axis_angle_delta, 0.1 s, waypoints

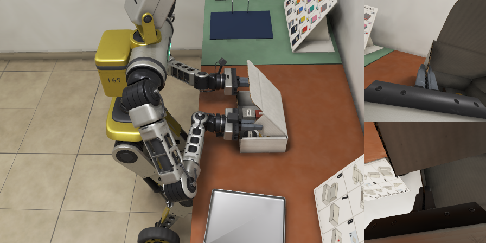R 415 -107 137, 100 -1 -7, 1 100 2, 3. L 413 119 138, 100 4 -7, 4 -100 2, 3. Base. Camera 298 -1066 1221, -11 67 -74, 99 8 -7

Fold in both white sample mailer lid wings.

right position: -0.5 -0.1 -1.2; rotation: -0.84 0.48 0.24 0.5; gripper: 0.5
left position: -0.5 -0.1 -1.3; rotation: -0.30 0.41 0.86 1.0; gripper: 0.5
base: 0.0 0.0 0.0
